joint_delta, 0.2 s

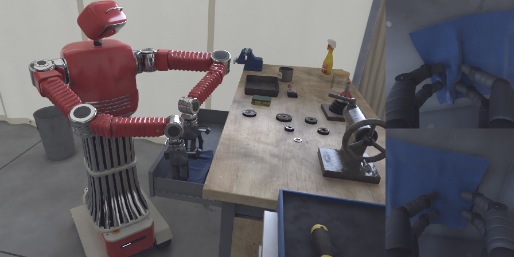R joints 79 -8 -79 54 67 -83 94, 588 129 18, 7 10 -99, 83 -55 0, 37, tips 18 -26 146, 18 26 147, -18 28 146, -18 -28 146. L joints 101 58 -115 122 -108 72 13, 444 273 17, 10 6 -99, 57 -82 0, 26, tips 18 25 144, 18 -17 143, -18 -19 144, -18 18 143. Torso joints 329. Camera 1447 -352 744, -76 47 -45, 52 85 1

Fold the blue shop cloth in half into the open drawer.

R499502501497500502495500t500500500i500500500m500504501r500499500 L499505499502497499498492t500496500i500503501m500503501r500497501
